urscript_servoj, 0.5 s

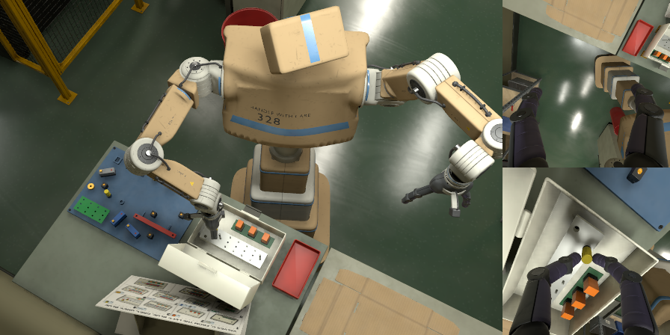R joints 95 27 -122 108 -60 -5 -20, 344 -225 92, 0 0 -100, -99 -13 0, 15, tips 0 -16 146, 0 16 146. L joints 155 3 142 69 85 77 -42, 378 374 517, 0 0 -100, 0 -100 0, 126, tips 0 75 146, 0 -74 147. Torso joints 650. Base. Camera 882 -37 1718, -43 -5 -90, -8 100 -1
servoj([1.6556, 0.4707, -2.1328, 1.8793, -1.0437, -0.0835, -0.3410]) # right
rq_move(224) # right
set_thumb([0.000, -0.016, 0.146]) # right
set_index([0.000, 0.016, 0.146]) # right
servoj([2.7052, 0.0505, 2.4741, 1.2111, 1.4801, 1.3390, -0.7273]) # left
rq_move(0) # left
set_thumb([0.000, 0.075, 0.146]) # left
set_index([0.000, -0.074, 0.147]) # left
set_torso([0.650])
set_base([0.000, 0.000, 0.0000])

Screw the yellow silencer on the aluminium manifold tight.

servoj([1.5875, 0.5006, -2.0264, 1.8638, -1.1317, -0.1155, 0.4090]) # right
rq_move(255) # right
set_thumb([0.000, 0.011, 0.132]) # right
set_index([0.000, -0.022, 0.124]) # right
servoj([2.7039, 0.0468, 2.4675, 1.2134, 1.4825, 1.3329, -0.7300]) # left
